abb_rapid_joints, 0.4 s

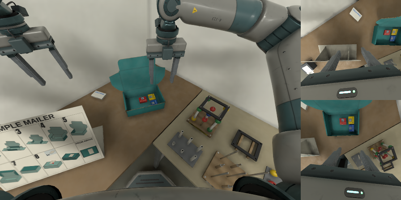R joints 103 26 -82 112 -74 98 -96, 508 -68 314, 0 1 -100, 7 -100 -1, 78. L joints 118 63 -94 116 -69 103 -102, 489 357 353, 0 0 -100, 40 -92 0, 84. Torso joints 757. Base. Head -2 50. Camera 134 -4 628, 64 -2 -77, -4 -100 0
T_ROB_R: MoveAbsJ [102.9,26.0,-81.6,111.7,-74.0,98.2,-96.0], vmax, fine, tool0;
T_ROB_R: g_MoveTo 77.6;
T_ROB_L: MoveAbsJ [117.7,62.9,-93.7,115.7,-69.5,103.1,-101.6], vmax, fine, tool0;
T_ROB_L: g_MoveTo 84.0;
Set_torso [757.2];
Set_base [0.0,0.0,0.0];
Set_head [-2.0,50.0];

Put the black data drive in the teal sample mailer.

T_ROB_R: MoveAbsJ [103.0,25.9,-81.6,111.9,-73.9,98.2,-95.7], vmax, fine, tool0;
T_ROB_L: MoveAbsJ [117.7,63.0,-93.7,116.0,-69.4,103.2,-101.5], vmax, fine, tool0;
Set_base [-18.2,19.9,6.2];
